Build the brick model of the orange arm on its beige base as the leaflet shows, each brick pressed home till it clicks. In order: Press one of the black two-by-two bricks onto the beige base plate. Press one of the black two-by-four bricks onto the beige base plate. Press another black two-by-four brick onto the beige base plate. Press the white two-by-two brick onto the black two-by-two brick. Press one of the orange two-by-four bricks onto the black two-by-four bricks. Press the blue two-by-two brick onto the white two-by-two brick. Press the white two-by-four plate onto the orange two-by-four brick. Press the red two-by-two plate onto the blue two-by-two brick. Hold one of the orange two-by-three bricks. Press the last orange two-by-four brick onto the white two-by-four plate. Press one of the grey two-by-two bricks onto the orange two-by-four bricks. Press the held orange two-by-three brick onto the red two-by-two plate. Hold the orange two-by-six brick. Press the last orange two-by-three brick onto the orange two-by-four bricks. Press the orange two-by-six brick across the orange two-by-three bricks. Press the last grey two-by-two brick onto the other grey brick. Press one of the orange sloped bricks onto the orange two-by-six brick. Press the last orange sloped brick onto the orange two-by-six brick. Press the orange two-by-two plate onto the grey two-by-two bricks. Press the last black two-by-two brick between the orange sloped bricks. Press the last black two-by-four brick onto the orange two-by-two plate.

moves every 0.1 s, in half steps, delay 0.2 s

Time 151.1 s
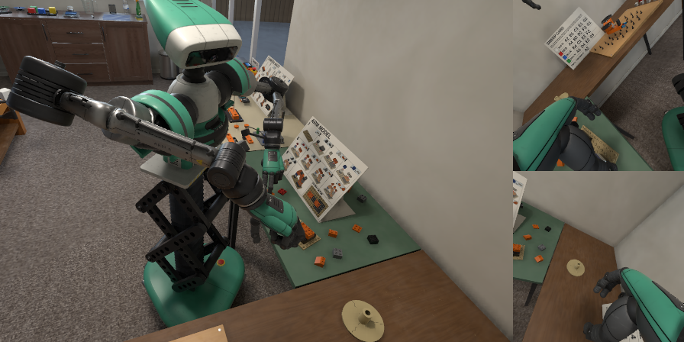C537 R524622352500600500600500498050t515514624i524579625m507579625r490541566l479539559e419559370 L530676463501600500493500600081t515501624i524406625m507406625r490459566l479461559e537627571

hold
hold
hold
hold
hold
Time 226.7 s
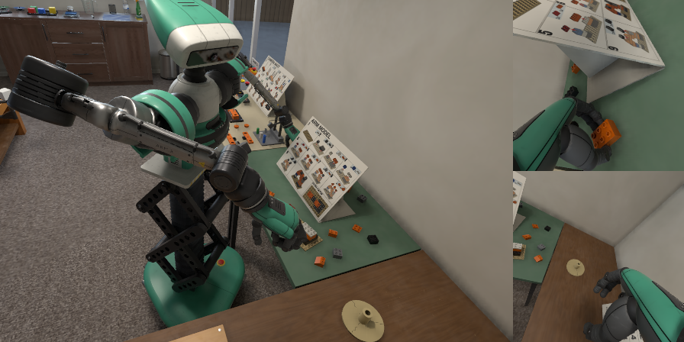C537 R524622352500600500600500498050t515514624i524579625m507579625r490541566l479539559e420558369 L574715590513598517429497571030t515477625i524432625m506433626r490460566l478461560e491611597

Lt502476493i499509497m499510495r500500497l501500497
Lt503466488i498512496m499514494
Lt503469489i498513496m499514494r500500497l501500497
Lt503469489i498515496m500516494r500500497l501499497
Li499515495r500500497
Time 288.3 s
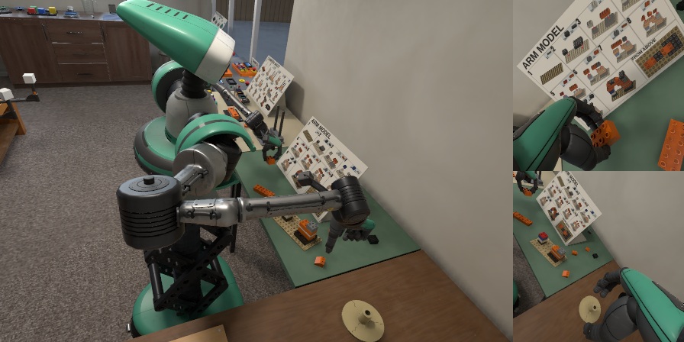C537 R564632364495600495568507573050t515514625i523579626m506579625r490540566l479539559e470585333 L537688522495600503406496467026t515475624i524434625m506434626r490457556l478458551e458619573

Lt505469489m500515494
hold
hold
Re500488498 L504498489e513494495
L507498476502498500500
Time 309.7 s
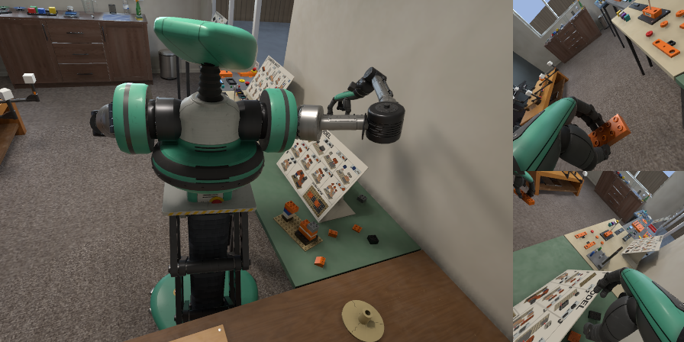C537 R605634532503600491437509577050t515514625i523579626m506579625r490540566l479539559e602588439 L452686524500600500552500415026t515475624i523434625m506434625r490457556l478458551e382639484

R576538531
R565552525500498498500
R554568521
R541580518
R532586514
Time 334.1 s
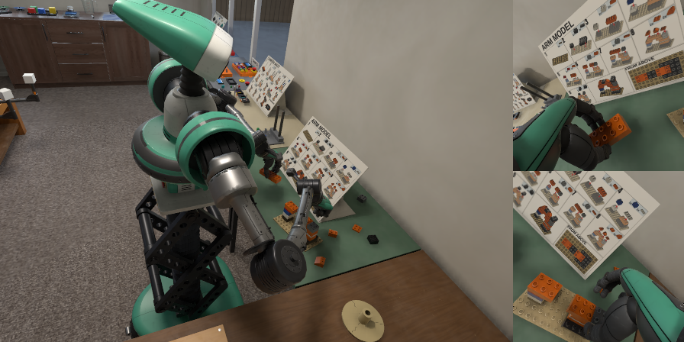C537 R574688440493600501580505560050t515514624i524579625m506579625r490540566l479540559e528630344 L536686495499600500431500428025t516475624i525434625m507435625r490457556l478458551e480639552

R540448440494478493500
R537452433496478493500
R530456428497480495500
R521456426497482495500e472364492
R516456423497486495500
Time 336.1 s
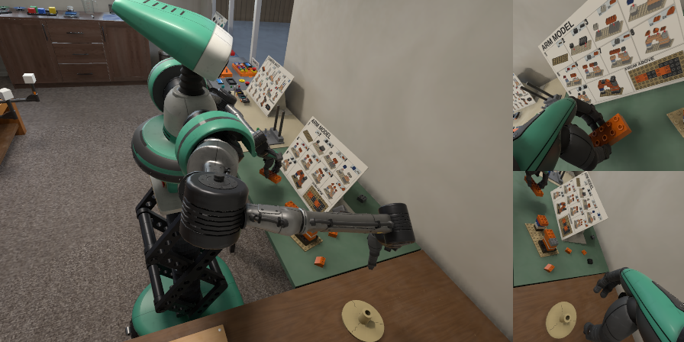C537 R589638359512599492544501590050t515514624i524579625m506579625r490540566l479540559e493580331 L536686495499600500431500428025t516475624i525434625m507435625r490457556l478458551e480639552

hold
hold
hold
L506498491500502500500
L514496479
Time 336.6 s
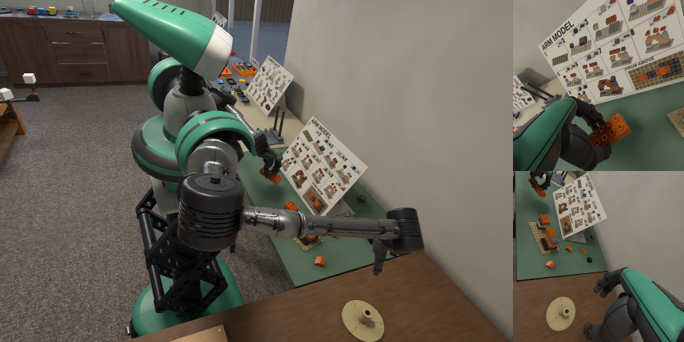C537 R589637357512599493543501590050t515514624i524579625m506579625r490540566l479540559e493580331 L536686495499600500431500428025t516475624i525434625m507435625r490457556l478458551e480639552

L521496465500504500500
L527498455500506500500
L535500443500508500500
L543500435500510500500
L550498430500510500500e555498441
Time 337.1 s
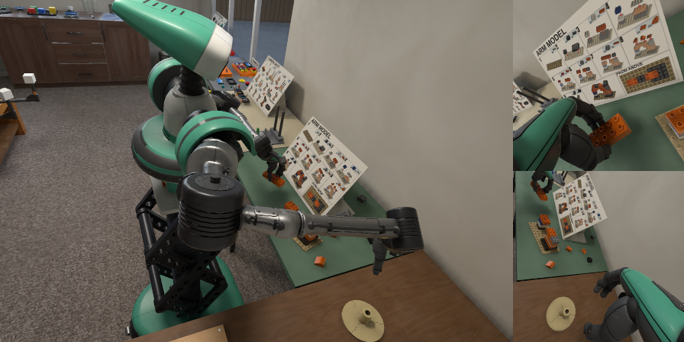C537 R589637357512599493543502590050t515514624i524579625m506579625r490540566l479540559e493580331 L543686485499600500428500431025t516475624i525434625m507435625r490457556l478458551e488641544

L554494427500510500500
L552492426500510500500
L548492426500508500500
L543496432500508500500
L538498439498508498500e527488445
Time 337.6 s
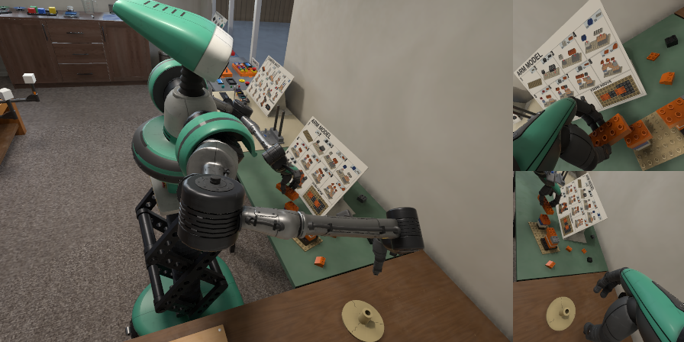C537 R589637357512599492543502590050t515514624i524579625m506579625r490540566l479540559e493581331 L555685467498600501422499437025t516475624i525434625m507435625r490457556l478458551e501640526

L530504451498508498500
L523512462500506498500
L515516476
L509516486500502500500
L505514495t502470489i499511497m498516493
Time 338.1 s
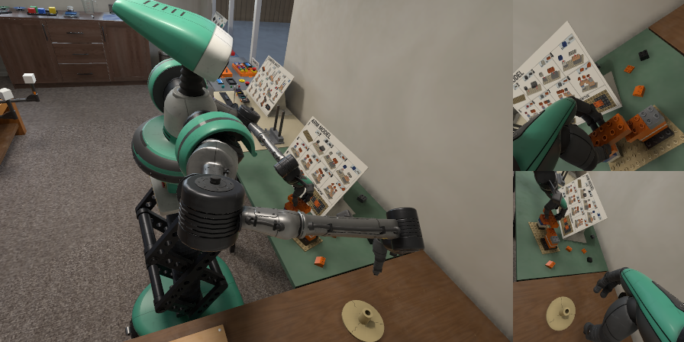C537 R589637357512599493543502590050t515514624i524579625m506579625r490540566l479540559e493581331 L564687453498600501418499442025t517475624i525434625m507435625r490457556l478458551e505639514

L502512500
hold
hold
hold
hold
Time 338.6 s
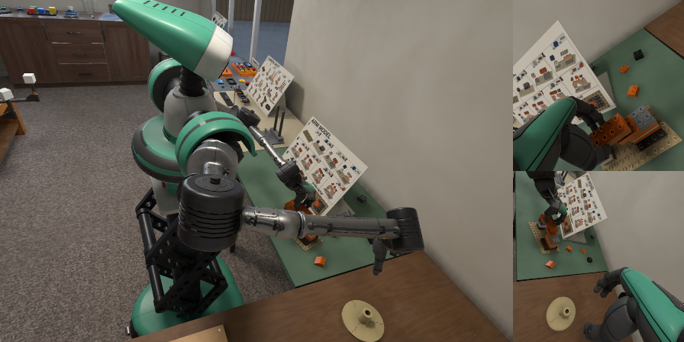C537 R589637357512599493543501590050t515514624i524579625m506579625r490540566l479540559e493581331 L565690452498600501418499443025t516475624i525434625m506435625r490457556l478458551e505639513

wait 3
L498500502
L499504504500500498500
L497506505500502498500
L497506505500502498500
L498504502
L500504500498500498500
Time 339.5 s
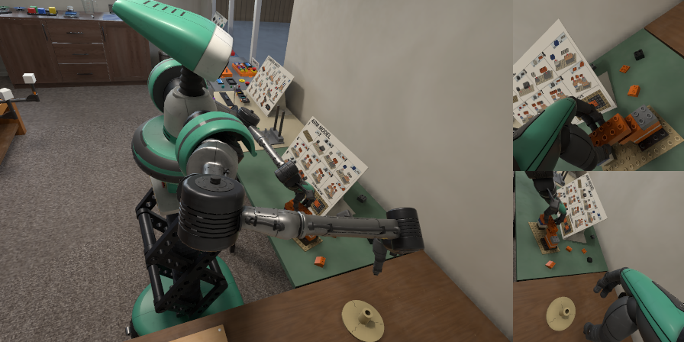C537 R589637357512599493543501590050t515514624i524579625m506579625r490540566l479540559e493581331 L564691453499600501418500443025t516475624i525434625m506435625r490457556l478458551e505640514

hold
L498502500
L498504500
hold
L500504500
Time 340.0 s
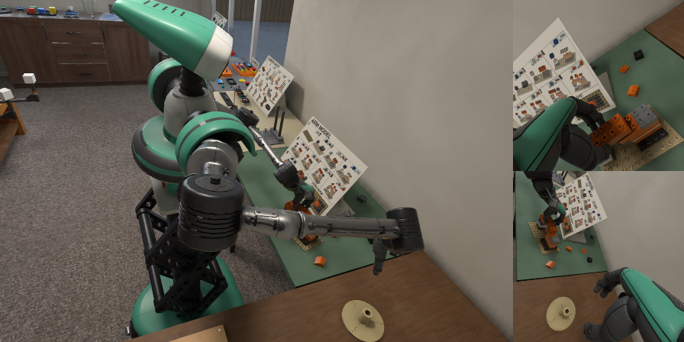C537 R589637357512599493543501590050t515514624i524579625m506579625r490540566l479540559e493581331 L564692453500600500418500443025t516475624i525434625m506435625r490457556l478458551e504641515

L500504500
L500504500
L500506500t501470489i498512496
L500508500
L502510500
L500510502
L500512502i498512497m499515494
R502500500
L500514502
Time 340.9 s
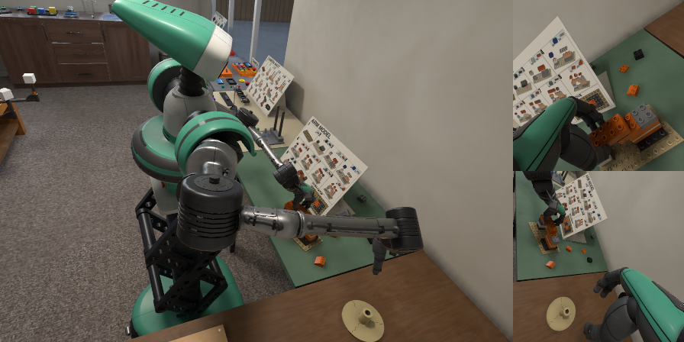C537 R588637357512599493543501590050t515514624i524579625m506579625r490540566l479540559e493581331 L564692453500600500418500443025t516475624i525435625m505435625r490457556l478458551e504641515

L500516502
L498518502
L498520502
L498522502
L499524504t503470489i497514495m501515494
hold
L498520502
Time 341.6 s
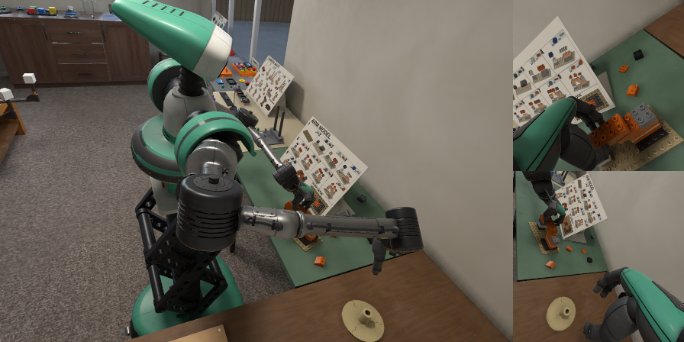C537 R588637357512599493543501590050t515514624i524579625m506579625r490540566l479540559e493581331 L564693453501600500418500443025t515475624i524434625m505435625r490457556l478458551e504641515

L498520502
L498522502
hold
L498524502
L500526502
hold
L498528502
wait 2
L498518500
L498510500
L498504500
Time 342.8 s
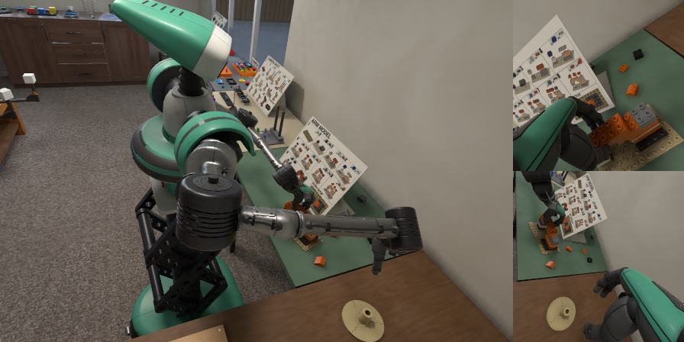C537 R588637357512599493543501590050t515514624i524579625m506579625r490540566l479540559e493581331 L564694453501600500418501443025t516475624i524435624m507436624r490457556l478458551e504642514

L500498500e504492501
hold
hold
hold
Lt502476493i498510497m499511496
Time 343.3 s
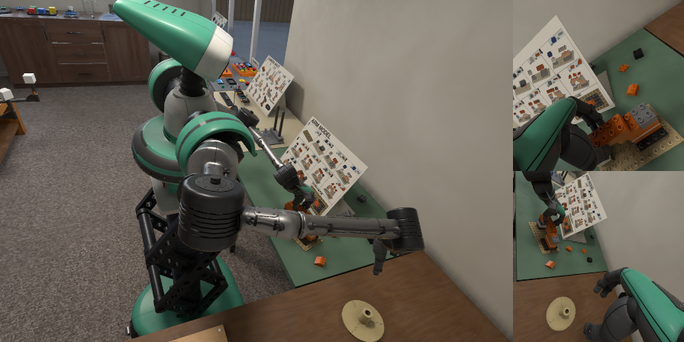C537 R589637357512599493543501590050t515514624i524579625m506579625r490540566l479540559e493581331 L564693453500600500418500443026t516476624i523435625m506435625r490457556l478458551e504641515

Lt500492498i499503499m500504499
Lt500501500i500499500m500499500
Lt500501500
Lt500501500i500498500m500498500
Lt500502500i500498500m500498500
Lt500505500i500494500m500493500r500501501l500501501
Lt500509500i500489500m500488500r500502504l500500503
Lt500507500r500501503l500501504
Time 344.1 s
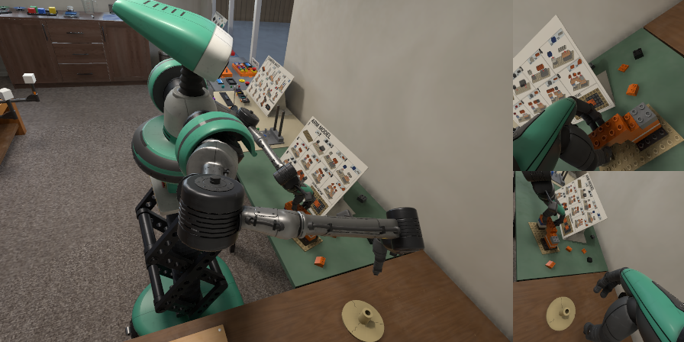C537 R589637357512599493543501590050t515514624i524579625m506579625r490540566l479540559e493581331 L564693453500600500418500443038t515481624i524429625m507429625r490458557l478459552e504641515

Lt500503500r500501506l501503504
Lr500501505l501502504
Lr500501505l501501504
Lr500500502
L498498500r500500502
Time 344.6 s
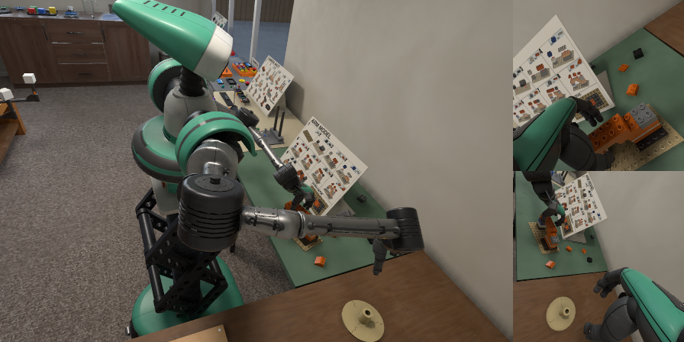C537 R589637357512599493543501590050t515514624i524579625m506579625r490540566l479540559e493581331 L564693453500600500418500443050t515486624i524421625m507421625r490460565l479461559e504641515

L498496500
L498494500
L498494500
L498492500
L500490502
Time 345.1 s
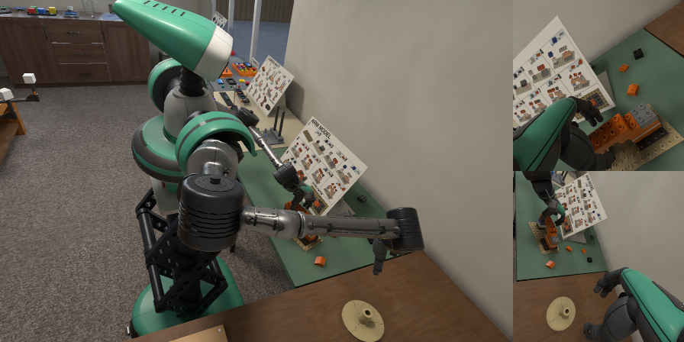C537 R589637357512599493543501590050t515514624i524579625m506579625r490540566l479540559e493581331 L564692453500600500418500443050t515486624i524421625m507421625r490460566l479461559e504640515

L500488502
L500490502
L500494500
hold
hold
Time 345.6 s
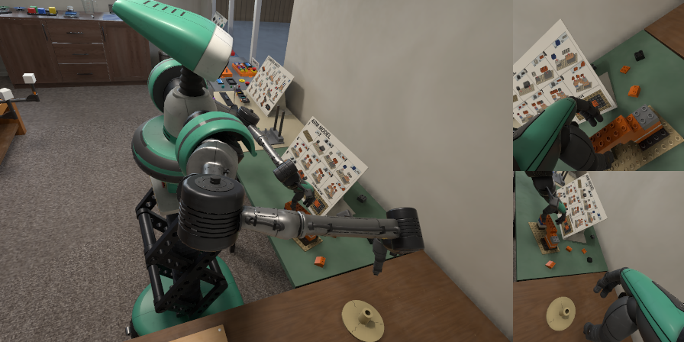C537 R589637357512599493543501590050t515514624i524579625m506579625r490540566l479540559e493581331 L564690453500600500418500443050t515486624i524421625m507421625r490460566l479461559e504640515

hold
L500490500
L498480502
L495476513
L492478528500502498500
L487480544
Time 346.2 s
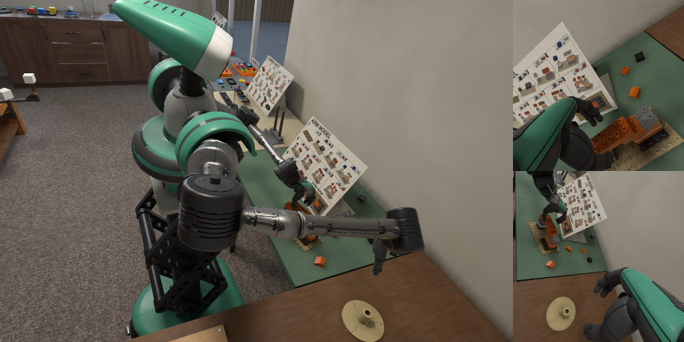C537 R589637357512599493543501590050t515514624i524579625m506579625r490540566l479540559e493581331 L564687454500600500418500443050t515486624i524421625m507421625r490460566l479461559e505639517

L482482557
L477490574498502500500e473492573
L474496587
L473500596500502500500
L472500596500502500500
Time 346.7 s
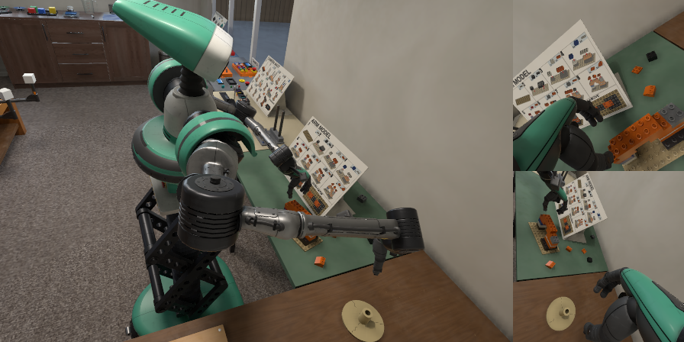C537 R589637357512599493543501590050t515514624i524579625m506579625r490540566l479540559e493581331 L559683469501600499417500445050t515486624i524421625m507421625r490460566l479461559e498638534

L470502597498504500500e436482583
L468502597
L466502599500502500500
L466506597498502500500
L463508594498502500500e411472560
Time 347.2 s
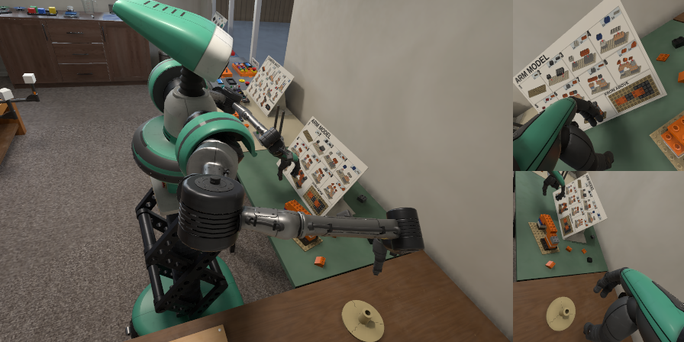C537 R589637357512599493543501590050t515514624i524579625m506579625r490540566l479540559e493581331 L550683498502600498415500447050t515486624i524421625m507421625r490460566l479461559e479634556

L462508592498502498500
L462510590498504498500
L462512590498504498500
L462514590496502499500
L460514588496502499500
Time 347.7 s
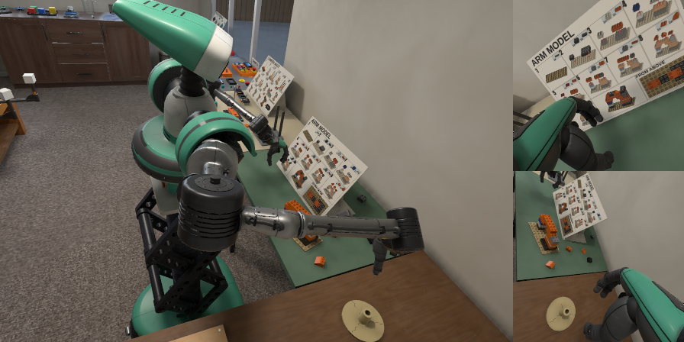C537 R589637357512599493543501590050t515514624i524579625m506579625r490540566l479540559e493581331 L541686520502600496414500450050t515486624i524421625m507421625r490460566l479461559e454626569

L455516587498502498500
L449514585497502497500
L442512582497504497500
L437508579498504498500
L432506572
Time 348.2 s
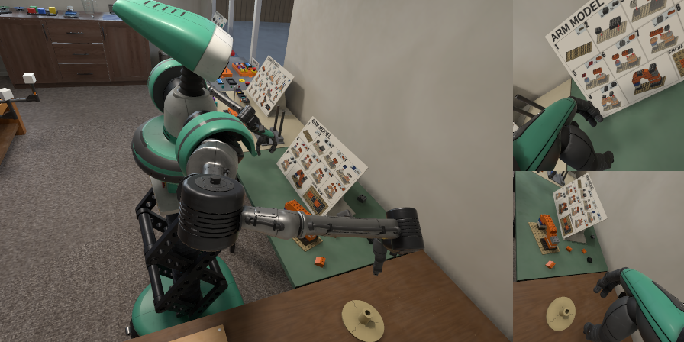C537 R589637357512599493543501590050t515514624i524579625m506579625r490540566l479540559e493581331 L529690544504600492413500452050t515486624i524421625m507421625r490460566l479461559e429616571

L429504568498502498500
L424502565496502499500
L420500564
L417498561498502500500e435454465
Re500494502 L416496559498502498500
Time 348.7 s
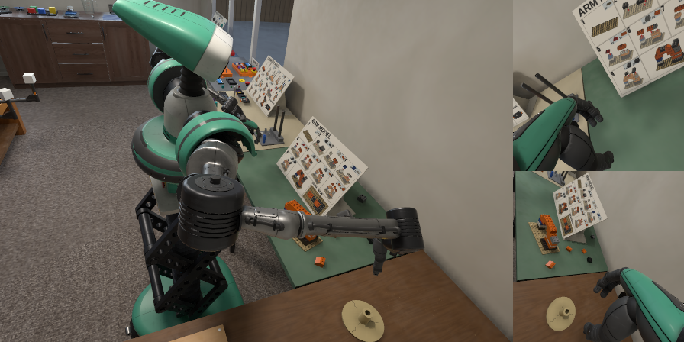C537 R589637357512599493543501590050t515514624i524579625m506579625r490540566l479540559e493581331 L510691563505599490411500454050t515486624i524421625m507421625r490460566l479461559e409601566

L415494551498502498500
L412492539498502500500
L422494525498502500500
L432494517498502498500
L430494509
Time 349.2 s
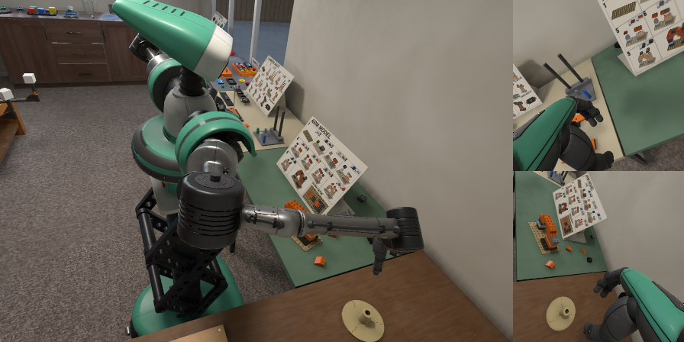C537 R589637357512599493543501590050t515514624i524579625m506579625r490540566l479540559e493580331 L487689576506599488411500455050t515486624i524421625m507421625r490460566l479461559e398586556

L416494500500502498500
L404492492e539420481
L401492486498502498500
L399492487498502498500
L398492491498504498500
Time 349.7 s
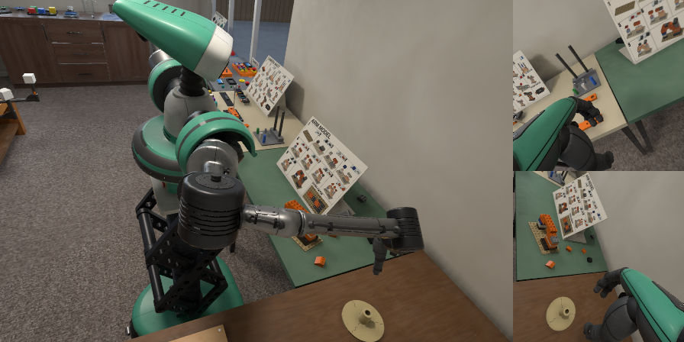C537 R589637357512599493543502590050t515514624i524579625m506579625r490540566l479540559e493580331 L464687577508599488410502457050t515486624i524421625m507421625r490460566l479461559e406565551

L405490494
L417490493498502498500
L433492492
L447496493
L462498496500502500500
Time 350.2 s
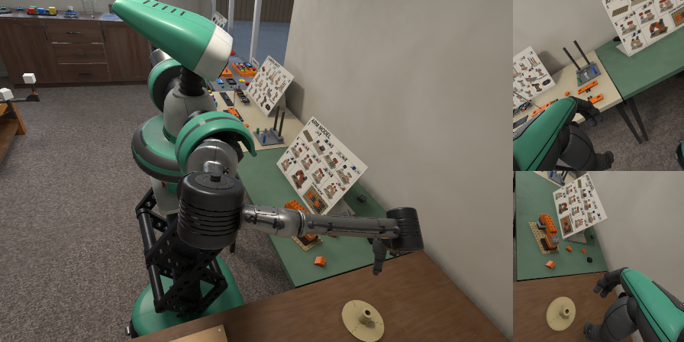C537 R589637357512599493543501590050t515514624i524579625m506579625r490540566l479540559e493580331 L438685574510599487409503459050t515486624i524421625m507421625r490460566l479461559e409559548

L482498500
L496500501498500500500
hold
hold
hold
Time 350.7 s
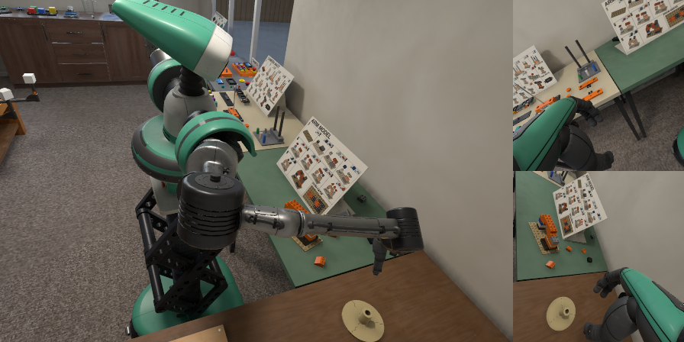C537 R589637357512599493543501590050t515514624i524579625m506579625r490540566l479540559e493580331 L433684574510599486409503459050t515486624i524421625m507421625r490460566l479461559e409559548

hold
B500500503
B500498510
B499496519
B499495528
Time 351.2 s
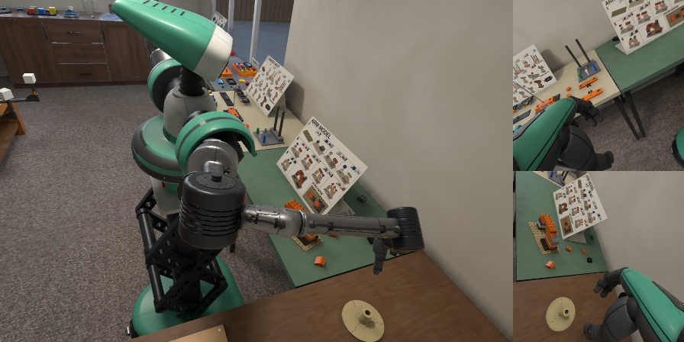C537 R590637359512599493542501591050t515514624i524579625m506579625r490540566l479540559e494580331 L432684573510599486409503458050t515486624i524421625m507421625r490460566l479461559e408559547

B499494537
B499492545
B498491553
B498490560
B498489566
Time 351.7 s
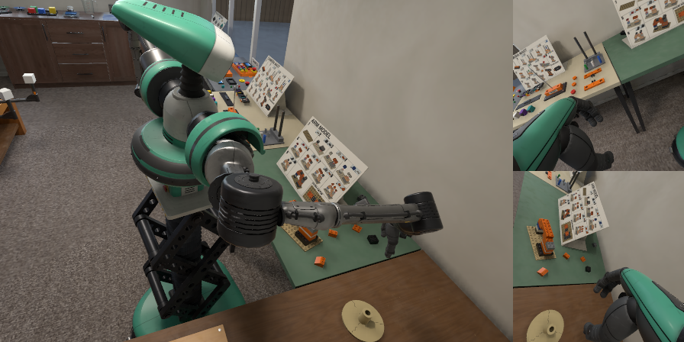C537 R603637375513599495528501596050t515514624i524579625m506579625r490540566l479540559e512580334 L414684564512599488417503445050t515486624i524421625m507421625r490460566l479461559e395559535

B498488571
B498487576
B498486579
B498486581
B498486582
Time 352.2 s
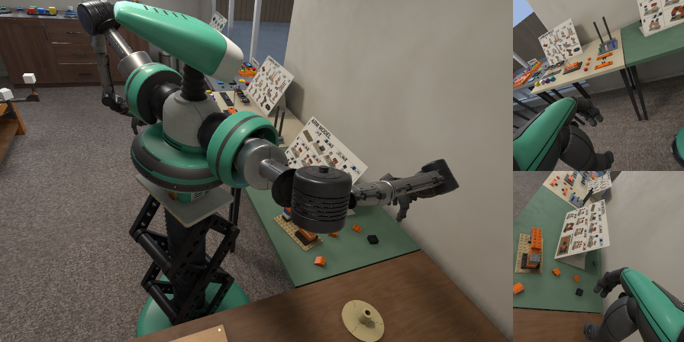C537 R621637414514599499498502600050t515514624i524579625m506579625r490540566l479540559e544580345 L384684538515599492437503423050t515486624i524421625m507421625r490460566l479461559e376559507

B498486582
B498486580
B498486578
B498487575
B499488571
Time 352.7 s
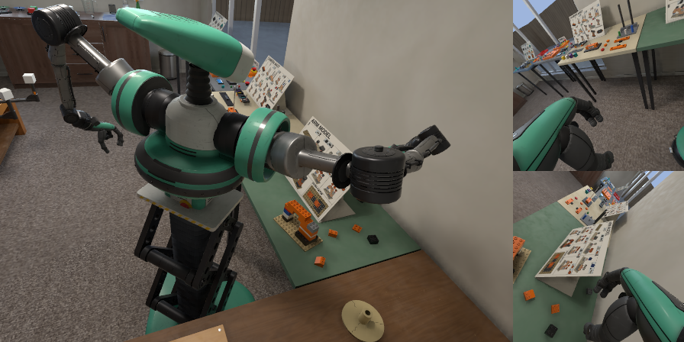C537 R626637456514599503468502595050t515514624i524579625m506579625r490540566l479540559e573580368 L364684504517599497463503407050t515486624i524421625m507421625r490460566l479461559e365559472

B499489565
B498490559
B498491552
B499492545
B499494536
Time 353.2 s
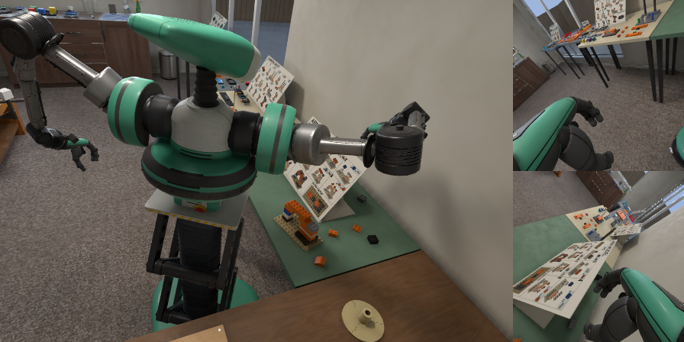C537 R622637488513599506448502585050t515514624i524579625m506579625r490540566l479540559e591580391 L356684475517599501485503401050t515486624i524421625m507421625r490460566l479461559e364559443

B499496527
B499497518
B500498509
hold
hold
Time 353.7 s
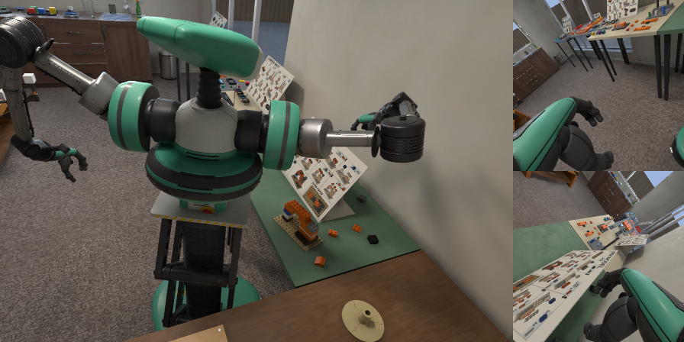C537 R619637498512599507441502581050t515514624i524579625m506579625r490540566l479540559e596580401 L355684466517599502492503400050t515486624i524421625m507421625r490460566l479461559e365559432

R513502501
R529506502500498500500
R548510504500496500500
R563516507500494500500
R573526509498494500500
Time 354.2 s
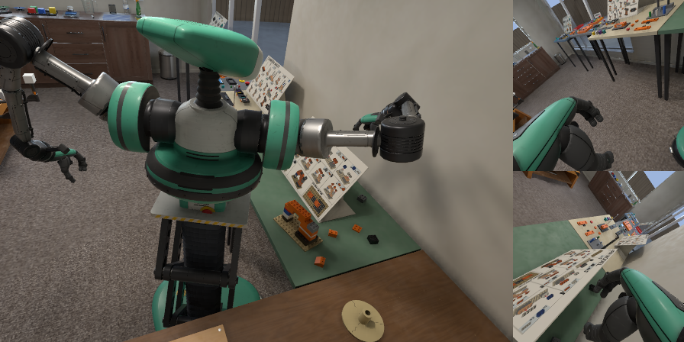C537 R627639498512599507440501580050t515514624i524579625m506579625r490540566l479540559e598582404 L354684466517599502492503400050t515486624i524421625m507421625r490460566l479461559e366559433

R576538510498494500500
R565550509500496498500
R552562505500496498500
R537576502
R526588505
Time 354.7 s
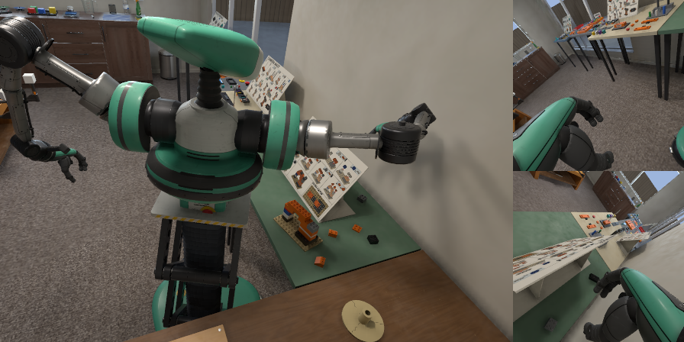C537 R643650500511599507436502577050t515514624i524579625m506579625r490540566l479540559e605592416 L355684466517599502492503400050t515486624i524421625m507421625r490460566l479461559e365559433

R518594506
R512596508
R509592506
R507588505
R505584503
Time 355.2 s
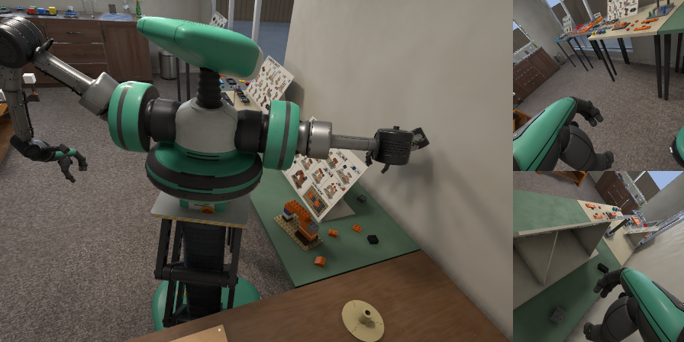C537 R648677502511599507436502577050t515514624i524579625m506579625r490540566l479540559e607600425 L355684466517599502492503400050t515486624i524421625m507421625r490460566l479461559e365559433

R503582503
R500582502
R500580502
R500568500
R498556500
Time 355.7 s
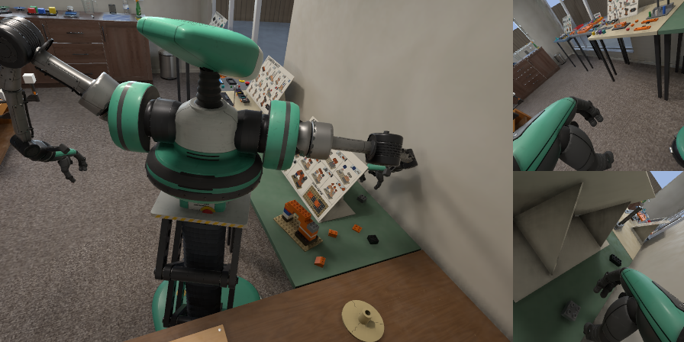C537 R649698503511599507436502577050t515514624i524579625m506579625r490540566l479540559e607610434 L355684466517599502492503400050t515486624i524421625m507421625r490460566l479461559e366559433

R498540498
R498528498
R500514500
hold
hold
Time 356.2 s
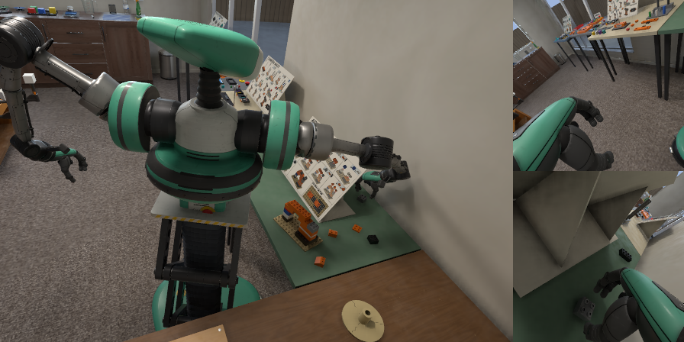C537 R648708503512599507436502577050t515514624i524579625m506579625r490540566l479540559e606616439 L355684466517599502492503400050t515486624i524421625m507421625r490460566l479461559e366559433

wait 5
R498500502
hold
hold
hold
R500500500
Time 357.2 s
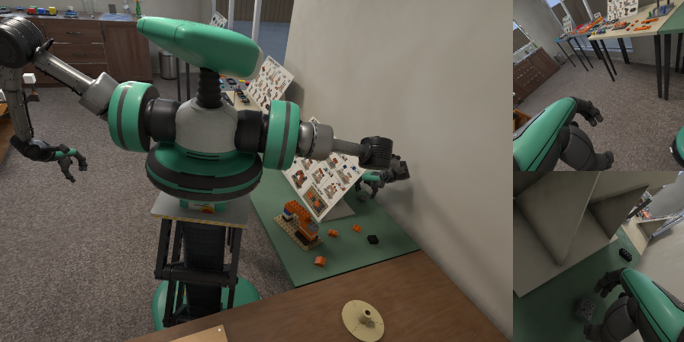C537 R648708503512599507436502577050t515514624i524579625m506579625r490540566l479540559e606616439 L355684466517599502492503400050t515486624i524421625m507421625r490460566l479461559e366559433

R500506498
R500510498
R500510500
R500510502
R500510502
R498510500
